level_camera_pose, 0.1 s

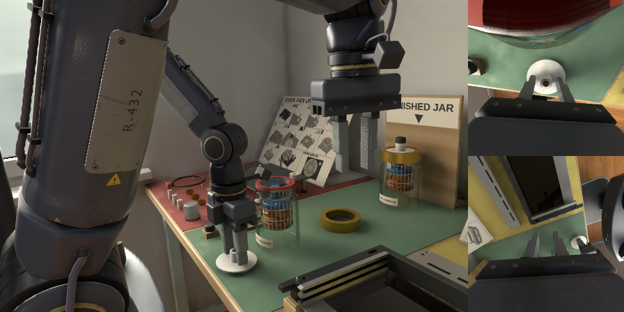R 164 136 471, 0 100 0, -98 0 -18, 28. L -27 342 607, 0 100 0, 50 0 -86, 43. Camera 368, -2 23 97, 100 9 0
R541534368500600500402500482028 L493586402500600500550500414043

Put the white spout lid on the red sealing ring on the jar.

L493586402500600500550500414014
